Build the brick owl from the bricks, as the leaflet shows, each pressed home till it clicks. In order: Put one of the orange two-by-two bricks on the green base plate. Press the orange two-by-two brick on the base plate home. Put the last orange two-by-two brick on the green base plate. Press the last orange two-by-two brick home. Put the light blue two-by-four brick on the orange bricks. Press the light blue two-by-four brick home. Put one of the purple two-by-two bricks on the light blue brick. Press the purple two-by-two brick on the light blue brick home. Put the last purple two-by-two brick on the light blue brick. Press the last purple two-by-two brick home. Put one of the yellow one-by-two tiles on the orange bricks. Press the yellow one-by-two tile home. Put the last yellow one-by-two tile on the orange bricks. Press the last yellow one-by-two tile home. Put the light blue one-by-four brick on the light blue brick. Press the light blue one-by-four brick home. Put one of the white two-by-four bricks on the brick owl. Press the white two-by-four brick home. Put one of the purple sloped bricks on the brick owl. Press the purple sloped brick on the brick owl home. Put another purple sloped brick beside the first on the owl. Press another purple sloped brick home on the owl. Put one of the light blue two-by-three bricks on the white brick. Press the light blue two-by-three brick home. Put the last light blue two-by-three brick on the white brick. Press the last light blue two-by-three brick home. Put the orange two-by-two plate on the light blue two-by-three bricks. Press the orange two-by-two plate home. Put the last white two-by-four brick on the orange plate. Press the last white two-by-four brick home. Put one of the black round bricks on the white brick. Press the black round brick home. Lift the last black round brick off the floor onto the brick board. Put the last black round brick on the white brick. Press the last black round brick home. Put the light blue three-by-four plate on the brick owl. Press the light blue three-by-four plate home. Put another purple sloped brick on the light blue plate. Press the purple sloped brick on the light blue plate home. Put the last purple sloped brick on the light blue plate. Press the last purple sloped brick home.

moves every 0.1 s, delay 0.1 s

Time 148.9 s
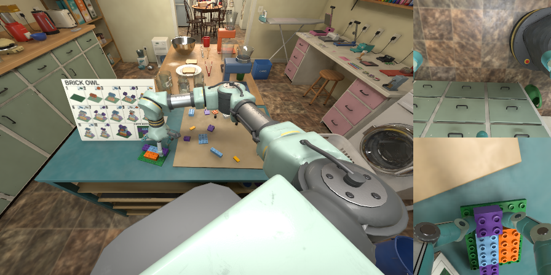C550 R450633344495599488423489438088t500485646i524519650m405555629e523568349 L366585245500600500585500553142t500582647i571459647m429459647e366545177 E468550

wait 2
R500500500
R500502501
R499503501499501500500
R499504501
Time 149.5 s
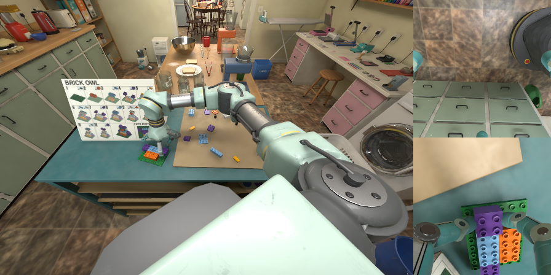C550 R450634345495599487422489438088t500485646i524519650m405555629e523568349 L366585245500600500585500553142t500582647i571459647m429459647e366545177 E468550

R498503501
R498503501
R499502500
hold
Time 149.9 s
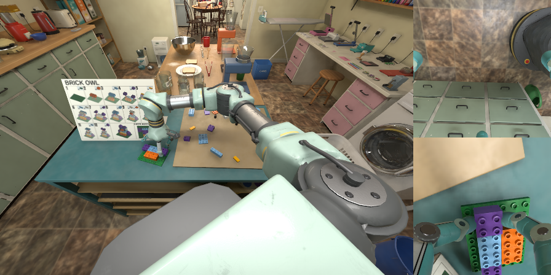C550 R447633349495599487422488438088t500485646i524519650m405555629e521567353 L365583249500600500585500553142t500582647i571459647m429459647e366543181 E468550

hold
hold
R502499500500500499500
hold
R502499499
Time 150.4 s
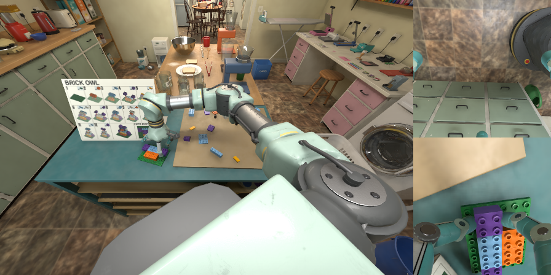C550 R449636345496599487422489439088t500485646i524519650m405555629e521569349 L366585245500600500585500553142t500582647i571459647m429459647e366545177 E468550

R502500499
hold
R501501499
R501501499
R501501499
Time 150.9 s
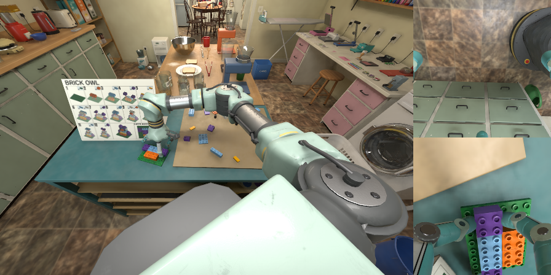C550 R449636345496599487422489439088t500485646i524519650m405555629e521569349 L366585245500600500585500553142t500582647i571459647m429459647e366545177 E468550

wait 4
R501499500
hold
hold
hold
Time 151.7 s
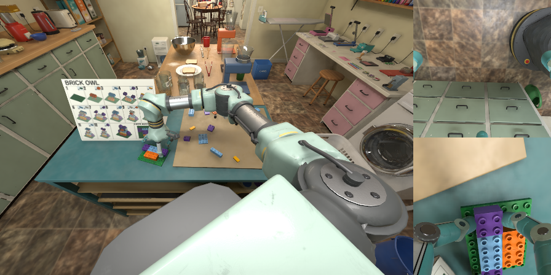C550 R448636345497599487422489439088t500485645i524519650m405555629e521569349 L366585245500600500585500553142t500582647i571459647m429459647e366545177 E468550

Rt500489499i506503500
Rt500492497i509505500
Rt500492497i510506500
Rt500486500i505502499
Rt500485503i501497498
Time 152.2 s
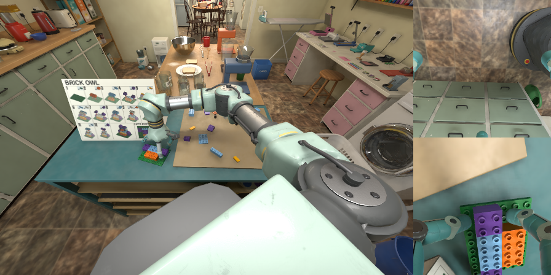C550 R447634349497599487422489438102t500473643i533524650m405555629e520567353 L365583249500600500585500553142t500582647i571459647m429459647e366543181 E468550

Ri499496498
Rt500496502i500497498
hold
Rt500500501i501499499
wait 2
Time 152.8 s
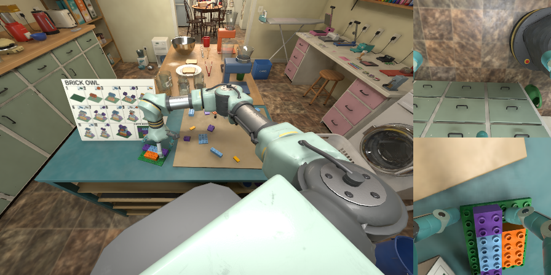C550 R449636345496599487422489439108t500462647i533519647m405555629e521569349 L366585245500600500585500553142t500582647i571459647m429459647e366545177 E468550

R502495499
R502491499
R502486500
R501484499501499500500
R501485497504497499500
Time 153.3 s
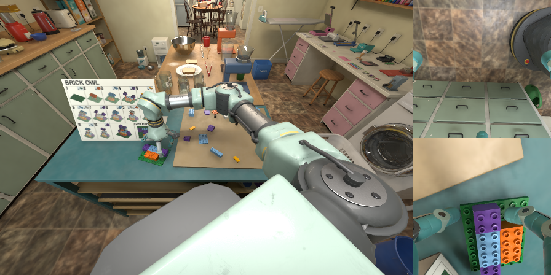C550 R448631349497599487422489438108t500462647i533519647m405555629e520565354 L365583249500600500585500553142t500582647i571459647m429459647e366543181 E468550

R501488494508495498500
R502491492510494498500
R502492491511494498500
R502494493508495498500
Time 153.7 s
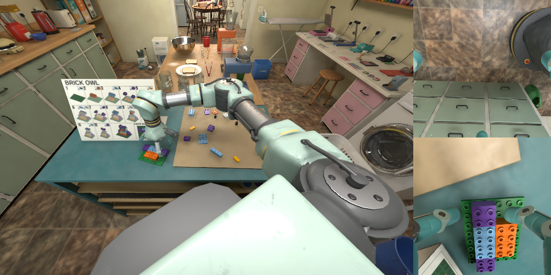C550 R448628348499600496426496433108t500462647i533519647m405555629e519562354 L365583249500600500585500553142t500582647i571459647m429459647e366543181 E468550

hold
hold
R501498499501500500500
hold
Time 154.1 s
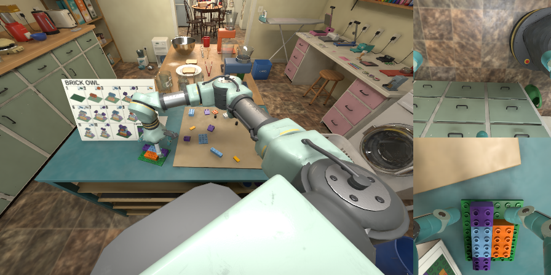C550 R449629343500600500427500432108t500462647i533519647m405555629e519562349 L366585245500600500585500553142t500582647i571459647m429459647e366545177 E468550

hold
hold
Rt500510500i492495500
Rt500505504i494496502
Rt500506504i494496502
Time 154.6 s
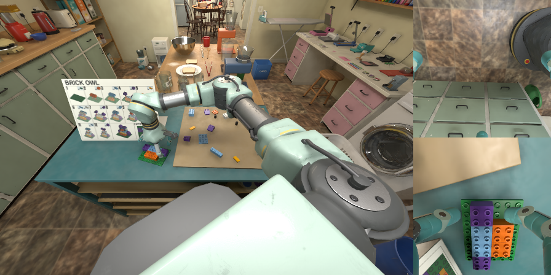C550 R449629342500600500427500432101t500468647i529517647m405555629e519562349 L366585245500600500585500553142t500582647i571459647m429459647e366545177 E468550

Rt500509502i494496502
Rt500514499i494496501
R502499500t500516497i493496500
Rt500515496i491495499
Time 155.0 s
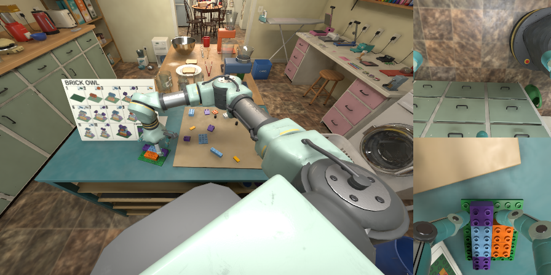C550 R449629342500600500427500432088t500479650i522513649m405555629e519562349 L366585245500600500585500553142t500582647i571459647m429459647e366545177 E468550

Ri491495499
Rt500505499i491495498
Ri491495498
hold
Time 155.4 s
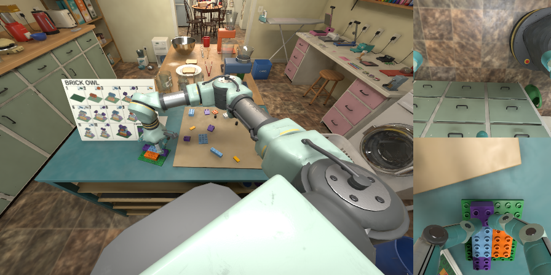C550 R449629343500600500427500432072t500492646i512507648m405555629e519562349 L366585245500600500585500553142t500582647i571459647m429459647e366545177 E468550

hold
hold
R501501500
R502504500
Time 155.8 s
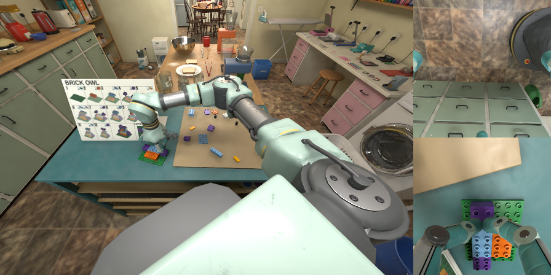C550 R449629343500600500427500432069t500492647i508504647m405555629e519562349 L366585245500600500585500553142t500582647i571459647m429459647e366545177 E468550

R502506500
R502506500
R502505500
R501504500
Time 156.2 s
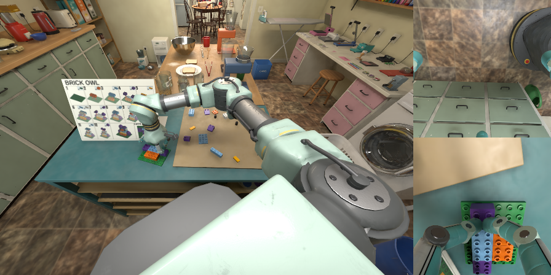C550 R449631343500600500427500432069t500492647i508504647m405555629e519563349 L366585245500600500585500553142t500582647i571459647m429459647e366545177 E468550

R501505500
R501507500i498499499
R502508500
R502510500i498499499
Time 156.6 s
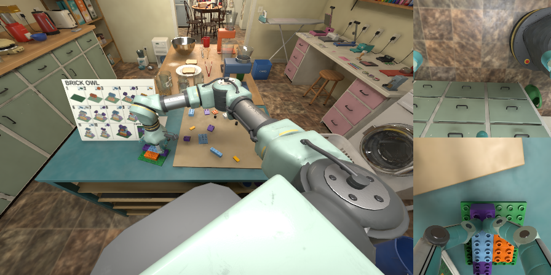C550 R449632343500600500427500432068t500492646i507504646m405555629e518564349 L366585245500600500585500553142t500582647i571459647m429459647e366545177 E468550

R502511499
R501511499
Rt500499501
Ri501500501
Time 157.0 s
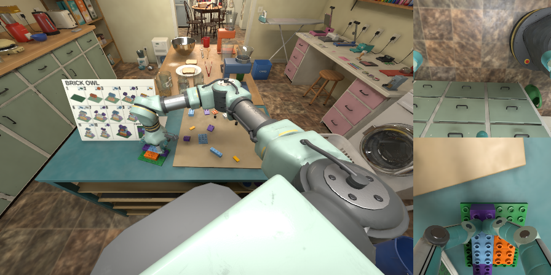C550 R449633343500600501427500432067t500493646i506504646m405555629e518565349 L366585245500600500585500553142t500582647i571459647m429459647e366545178 E468550

Ri502501502
Ri502501503
Rt500498502i502500503
Rt500499502
Ri503501503
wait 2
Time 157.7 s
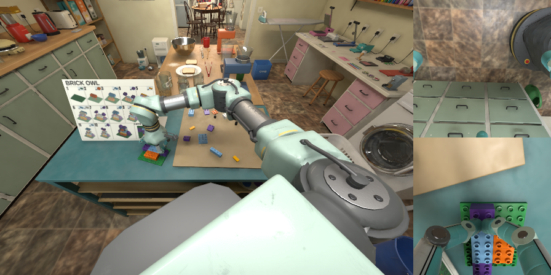C550 R448633344500600501427500432067t500492647i506503647m405555629e518564350 L366585245500600500585500553142t500582647i571459647m429459647e365545178 E468550

R502508500
R502505500
R502501500
R502498500
R502495500t500500499i501501499
R502492499i501502498
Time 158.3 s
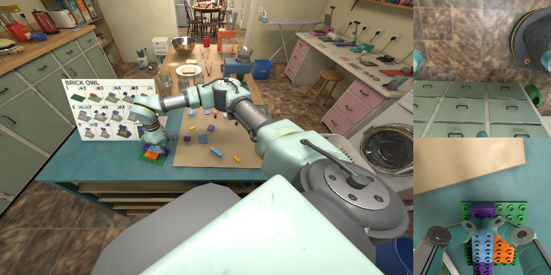C550 R449632343500600500427500432068t500491648i507504648m405555629e518564349 L366585245500600500585500553142t500582647i571459647m429459647e366545178 E468550

R500486499
R497480500i500500499
R495478501i499499500
R494478502i499499501
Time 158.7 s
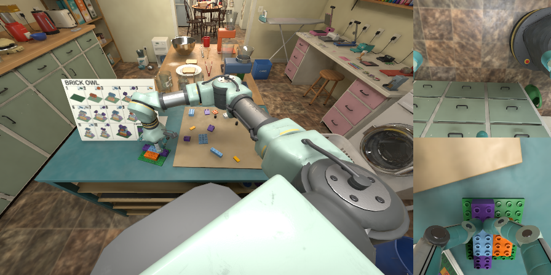C550 R447626347500600500427500432069t500492646i508505646m405555629e517559354 L365583249500600500585500553142t500582647i571459647m429459647e366543181 E468550

R494478502
R494478502
R496484501
hold
